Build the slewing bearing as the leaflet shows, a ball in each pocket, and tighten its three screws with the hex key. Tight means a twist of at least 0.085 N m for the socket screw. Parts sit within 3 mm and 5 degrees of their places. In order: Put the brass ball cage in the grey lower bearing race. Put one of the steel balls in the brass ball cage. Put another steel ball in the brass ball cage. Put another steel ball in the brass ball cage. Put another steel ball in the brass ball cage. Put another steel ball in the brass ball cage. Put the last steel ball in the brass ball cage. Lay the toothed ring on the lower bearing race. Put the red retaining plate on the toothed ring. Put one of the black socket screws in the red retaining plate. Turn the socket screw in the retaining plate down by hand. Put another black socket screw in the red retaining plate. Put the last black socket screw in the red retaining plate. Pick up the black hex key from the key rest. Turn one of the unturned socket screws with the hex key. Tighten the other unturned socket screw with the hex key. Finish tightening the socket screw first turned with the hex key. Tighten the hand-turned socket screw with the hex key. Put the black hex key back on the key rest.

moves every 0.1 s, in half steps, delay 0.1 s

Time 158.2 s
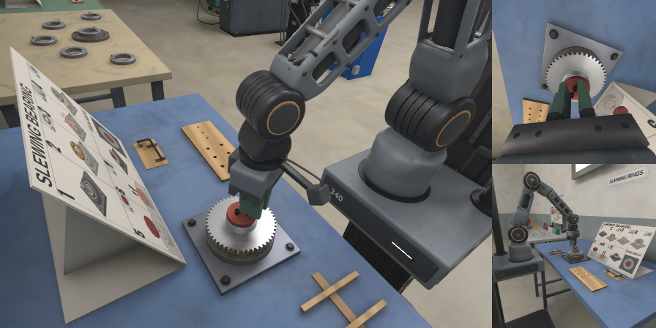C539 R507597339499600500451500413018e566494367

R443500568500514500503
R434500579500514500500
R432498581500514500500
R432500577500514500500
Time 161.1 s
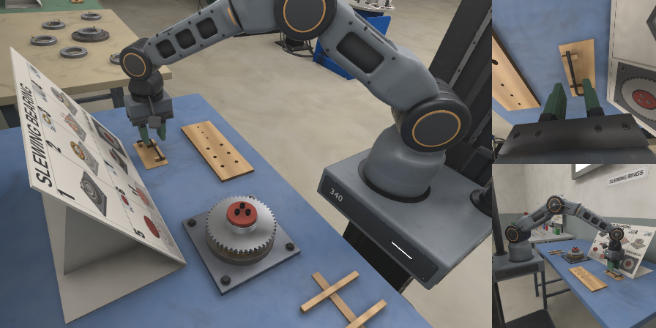C539 R447612405500600499415499447026e523528391

R503528492
R502532494
R502528496
R500518498
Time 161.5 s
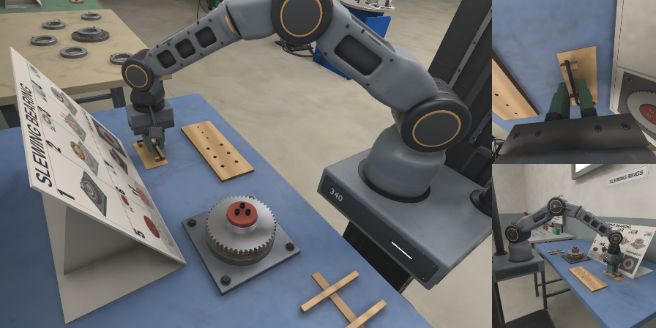C539 R448618403500600499415500447018e522529391

hold
R500502500500502500503
R500500500500502500482
hold
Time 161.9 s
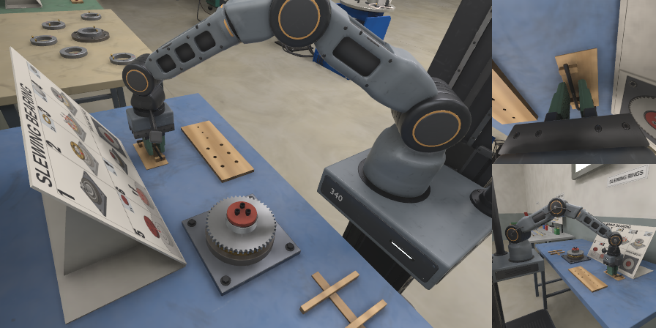C539 R448620403500600499415499448018e522530391

hold
hold
hold
hold
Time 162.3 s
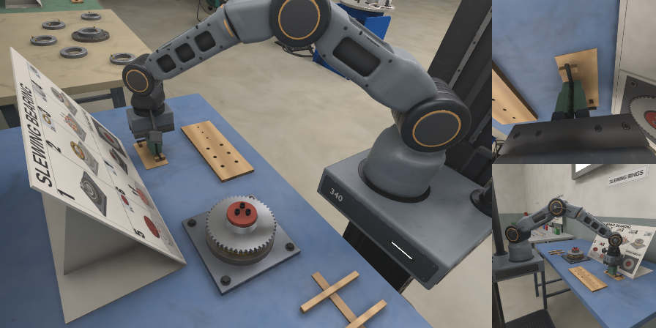C539 R448620403500600499415499448005e522530391

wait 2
R500482500
R502464500
R505462508500512500500
R509472519500526500500
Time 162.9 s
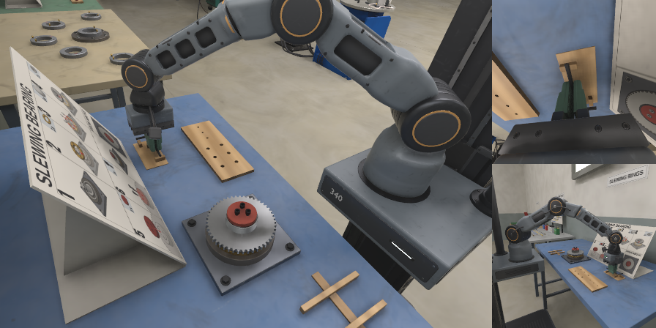C539 R448616403500600499415499448005e523529390

R513480539500536500500
R520482556500538500500
R529486566500540498500
R533490573500540498500
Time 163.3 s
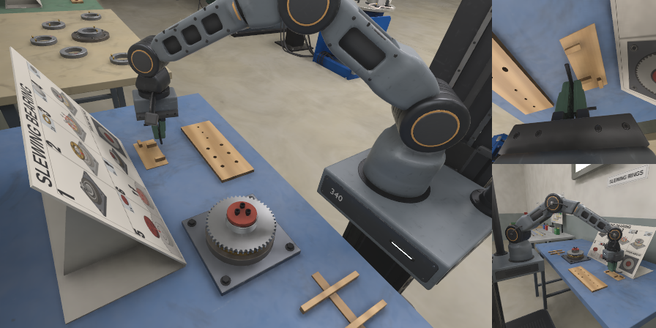C539 R451612410499600499405499469005e525525393

R531492574502540500500
R531496570502538500500
R528500560500538500500
R526502552500538500500
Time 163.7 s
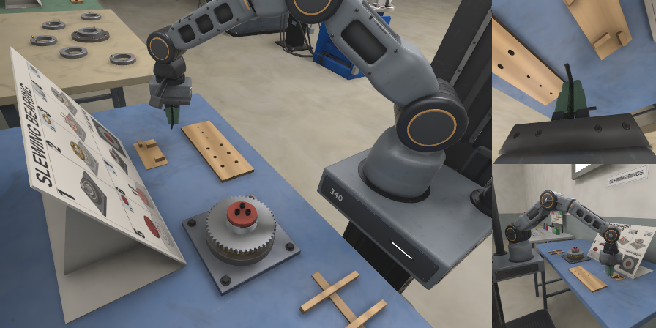C539 R457610426500600500400500497005e529523400

R524502550500540500500
R523500548500540500500
R521500546500538500500
R519502545500538500500
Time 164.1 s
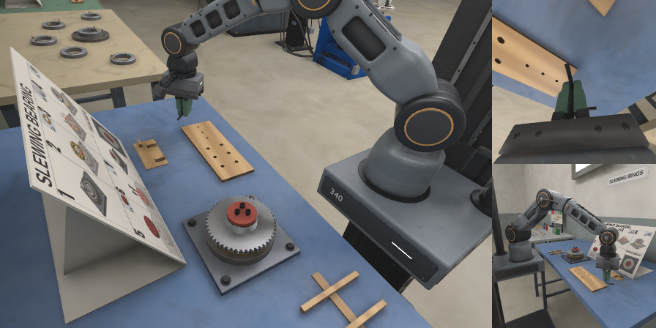C539 R462610436499600500403500526005e532522405

R519506545502538500500
R521508546500540498500
R525508544500540500500
R527510546500538500500
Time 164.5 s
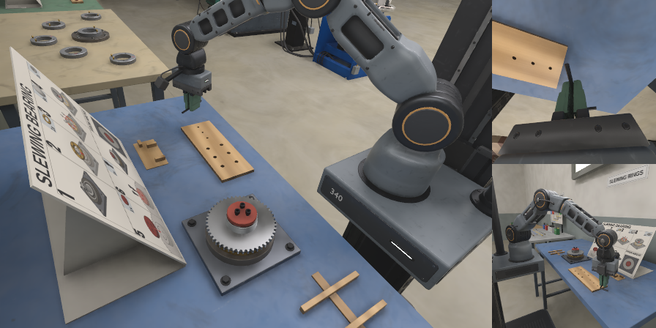C539 R467611446500600500414500552005e533523410

R527514544500538500500
R525514542500538500500
R525512538500534500500
R522512532502528500500
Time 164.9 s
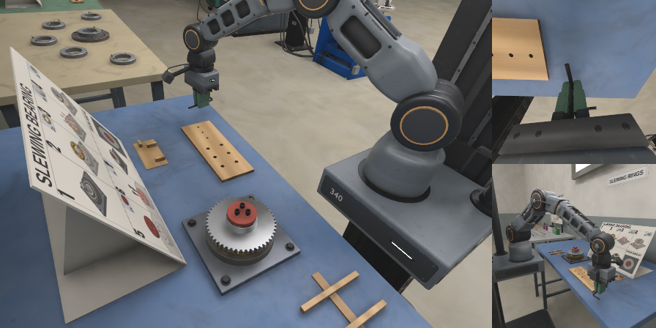C539 R472614455500600500432500574005e535524414

R518520525502520500500
R515528517500514500500
R511526511500508500500
R508520507500504500500
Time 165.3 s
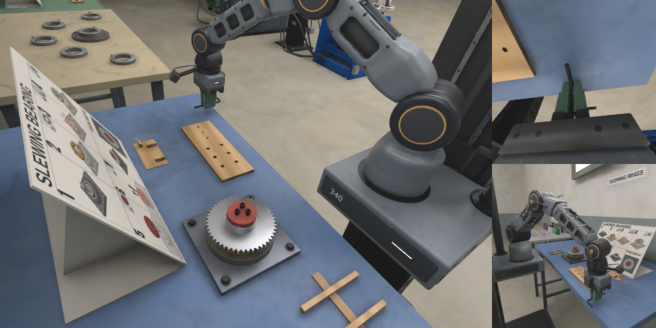C539 R476618461500600500445499584005e536526417

R502510502500502500500
R500504500
hold
hold
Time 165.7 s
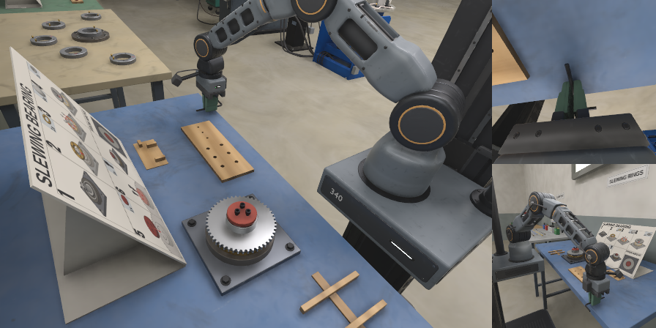C539 R477621461500600500447500585005e536527418

R500500502
R502502502
R502504502
R502506500
R500506500
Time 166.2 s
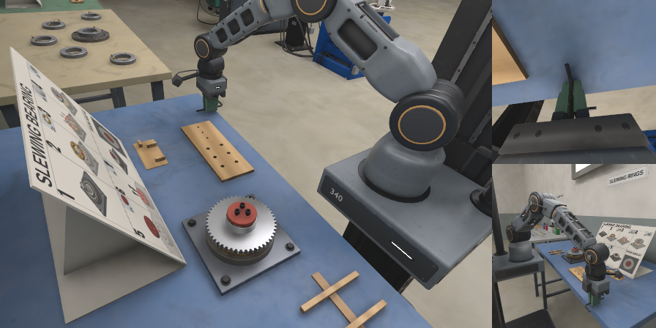C539 R477621462500600500447500585005e536527419

R500506498
R500504498
R500504500
R500504500
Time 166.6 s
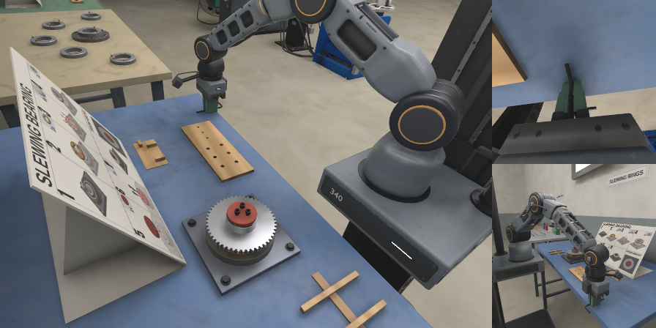C539 R477622462500600500447500585005e535528419

R500500500
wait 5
R500500500500500500514
R500500500500500500505
hold
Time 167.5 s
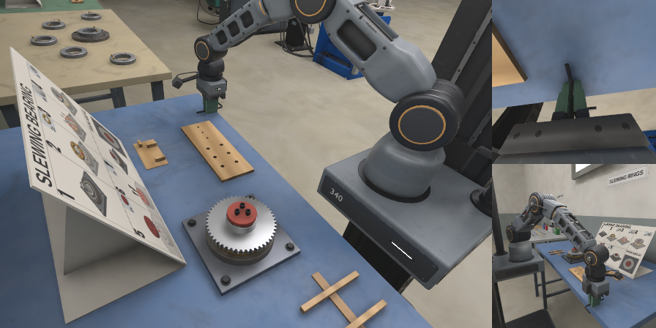C539 R477623462500600500447500585005e535528419

hold
R500500500500500500508
R500500502
R498500504500500500517
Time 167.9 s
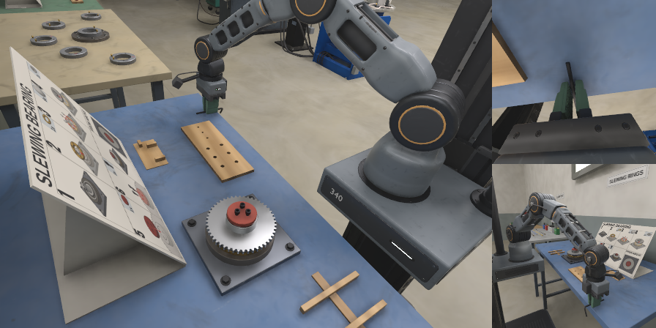C539 R477623462500600500447500585010e535528419

hold
hold
hold
hold
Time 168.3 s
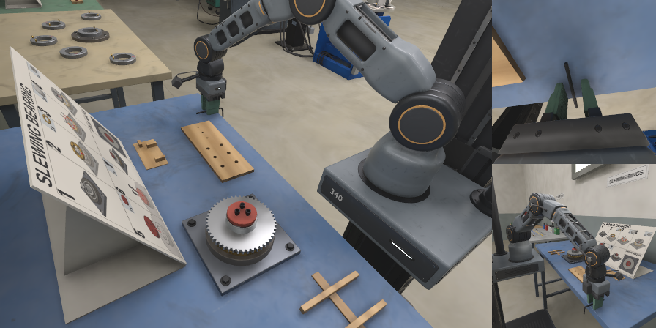C539 R477623462500600500447500585027e535528419

hold
hold
hold
hold
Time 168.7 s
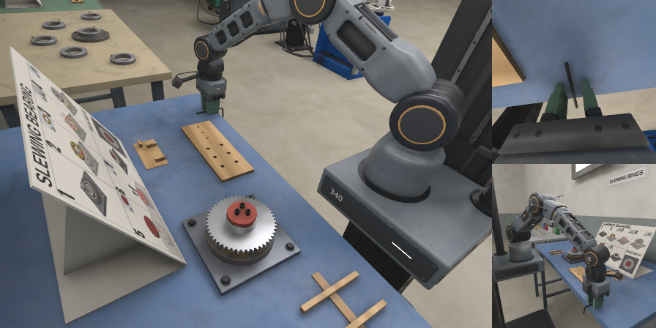C539 R477623462500600500447500585027e535528419

hold
hold
hold
hold
